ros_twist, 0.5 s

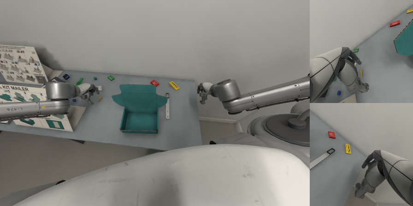R 431 -382 160, 0 1 -100, 97 -25 0, 35, tips 14 15 126, 17 86 127, 7 47 80, -11 43 71. L 590 267 148, -1 0 -100, -95 32 1, 46, tips 12 -8 133, 16 -94 135, 6 -47 80, -11 -43 72. Base. Head -13 58. Camera 120 -17 706, 52 -12 -85, -23 -97 0

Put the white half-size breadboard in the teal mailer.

right_twist: {linear: {x: 0.188, y: 0.043, z: -0.067}, angular: {x: -0.01, y: -0.01, z: -0.75}}
right_gripper: {position: 0.035}
right_thumb: {thumb_x: 0.000, thumb_y: 0.000, thumb_z: 0.000}
right_index: {index_x: 0.000, index_y: 0.000, index_z: 0.000}
right_middle: {middle_x: 0.000, middle_y: 0.000, middle_z: 0.000}
right_ring: {ring_x: 0.000, ring_y: 0.000, ring_z: 0.000}
left_twist: {linear: {x: 0.221, y: 0.071, z: -0.075}, angular: {x: -0.01, y: -0.02, z: 0.53}}
left_gripper: {position: 0.046}
left_thumb: {thumb_x: 0.000, thumb_y: 0.000, thumb_z: 0.000}
left_index: {index_x: 0.000, index_y: 0.000, index_z: 0.000}
left_middle: {middle_x: 0.000, middle_y: 0.000, middle_z: 0.000}
left_ring: {ring_x: 0.000, ring_y: 0.000, ring_z: 0.000}
cmd_vel: {linear: {x: 0.000, y: 0.000}, angular: {z: 0.000}}
head: {pan: 0.00, tilt: 0.00}
